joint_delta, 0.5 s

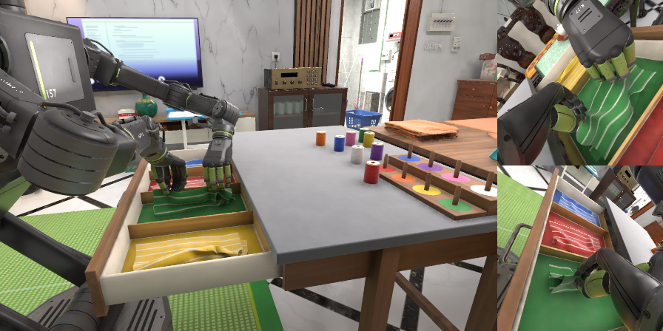R joints 64 27 -99 120 44 -50 26, 296 50 707, 0 0 -100, 23 97 0, 0, tips 14 43 122, 21 56 125, 4 55 124, -13 53 121, -28 54 109. L joints 58 35 -75 90 96 -64 -59, 428 68 710, 0 0 -100, 22 98 0, 0, tips 15 -43 123, 21 -56 126, 4 -54 124, -13 -51 122, -28 -52 110. Torso joints 310. Base. Camera 521 -692 1041, 1 94 -33, 100 -2 -2

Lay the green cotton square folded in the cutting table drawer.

R489538486496495534472500t502507498i500494498m500500499r500500501l500500500 L499463479462493522496500t501493497i499507498m500500500r500500500l500500500 T501 B500500500
